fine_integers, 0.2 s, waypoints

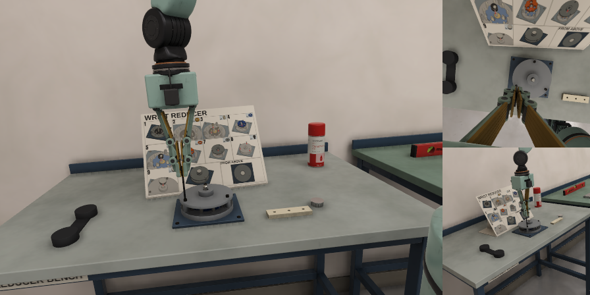R 482 -459 149, 0 0 -100, -100 3 0, 4. Base. Camera 428 221 367, -8 -97 -25, -99 9 -6
48222,-45949,14940,21902,-22474,26,359,0,0,0

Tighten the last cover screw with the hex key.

48235,-45963,14614,22000,-22378,27,0,-15,-3,1
